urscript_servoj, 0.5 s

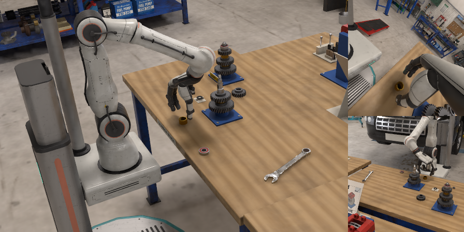R joints 9 -9 131 10 90 -151, 364 72 59, 0 0 -100, -17 98 0, 77, tips 21 17 177, 33 115 178, 8 115 178, -14 57 94, -31 55 85. Torso joints 380. Base. Camera -258 -1470 998, 31 81 -50, 91 -40 -10
servoj([0.1617, -0.1507, 2.2852, 0.1686, 1.5629, -2.6289])
rq_move(111)
set_thumb([0.021, 0.017, 0.177])
set_index([0.033, 0.115, 0.178])
set_middle([0.008, 0.115, 0.178])
set_ring([-0.014, 0.057, 0.094])
set_little([-0.031, 0.055, 0.085])
set_torso([0.380])
set_base([0.000, 0.000, 0.0000])

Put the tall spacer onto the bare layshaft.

servoj([0.1639, -0.0979, 2.3279, 0.2241, 1.4648, -2.6535])
rq_move(160)
set_thumb([0.021, 0.030, 0.177])
set_index([0.033, 0.101, 0.178])
set_middle([0.008, 0.101, 0.178])
set_little([-0.030, 0.056, 0.084])
